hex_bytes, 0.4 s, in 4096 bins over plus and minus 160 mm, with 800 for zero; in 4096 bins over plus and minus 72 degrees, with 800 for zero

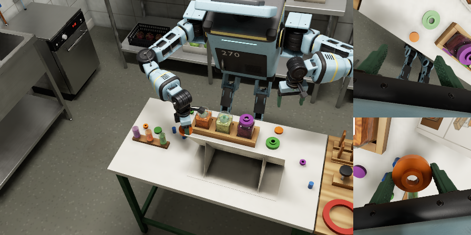R -98 1289 1071, -1 100 0, 18 0 -98, 66. L 384 1170 1082, 0 100 0, -100 0 -1, 87. Base. Camera 1410, -8 74 66, 99 11 0

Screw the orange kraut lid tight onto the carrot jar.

A8562A56E7F980334674480080080080080080034C800800800
